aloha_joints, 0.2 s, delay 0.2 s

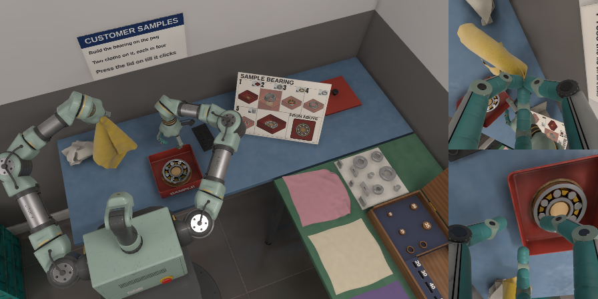R joints 112 42 -115 96 -103 95 61, 519 -253 144, 0 0 -100, -76 65 0, 50, tips 0 -33 146, 29 17 147, -29 17 147. L joints 117 15 -82 85 -125 107 39, 576 -4 385, 50 -16 -85, 86 6 50, 1, tips 0 9 143, 9 -4 143, -6 -3 143. Torso joints 306. Base. Camera -441 -119 1560, 50 -19 -84, -35 -94 1
[2.042, 0.264, -1.428, 1.489, -2.187, 1.866, 0.681, 0.00, 0.000, 0.009, 0.143, 0.009, -0.004, 0.143, -0.006, -0.003, 0.143, 1.957, 0.731, -2.004, 1.678, -1.802, 1.654, 1.067, 0.35, 0.000, -0.033, 0.146, 0.029, 0.017, 0.147, -0.029, 0.017, 0.147, 0.306, 0.000, 0.000, 0.000]

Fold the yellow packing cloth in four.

[2.056, 0.273, -1.420, 1.504, -2.199, 1.857, 0.692, 0.02, 0.000, -0.003, 0.137, -0.010, 0.006, 0.131, 0.012, 0.006, 0.130, 1.957, 0.731, -2.004, 1.678, -1.803, 1.654, 1.067, 0.36, 0.000, -0.033, 0.147, 0.029, 0.017, 0.147, -0.029, 0.017, 0.147, 0.306, 0.000, 0.000, 0.000]
